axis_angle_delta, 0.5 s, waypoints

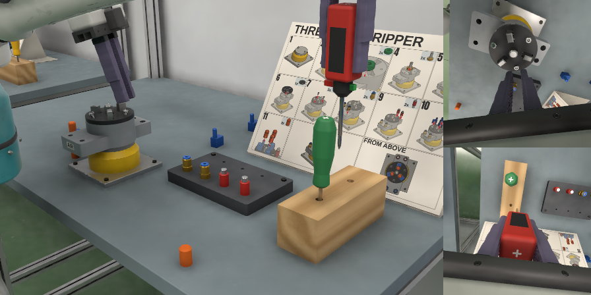R 568 -315 258, 0 -1 -100, -25 97 -1, 42. L 355 56 159, 18 -19 -97, 73 69 0, 16. Base. Camera 53 -853 414, 46 81 -37, 86 -50 -3

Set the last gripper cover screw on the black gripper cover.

right position: -1.3 2.1 0.6; gripper: 3.2
left position: -0.4 3.9 3.0; rotation: -0.26 0.34 0.90 14.4; gripper: 3.0
base: 0.0 0.0 0.0
